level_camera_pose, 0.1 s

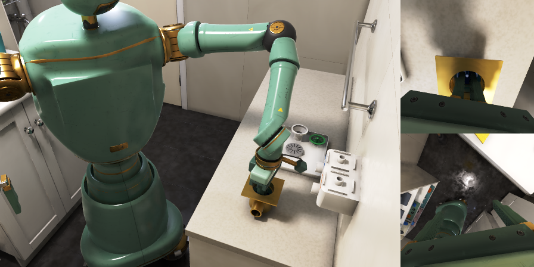R -439 552 419, 0 100 0, -90 0 -44, 110. L 173 733 639, 0 100 0, -53 0 -85, 12. Camera 781, 0 63 78, 100 1 0
R390638355500600500410500456110 L543683410500600500447500415012

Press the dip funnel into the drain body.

L544673410500600500447500415012
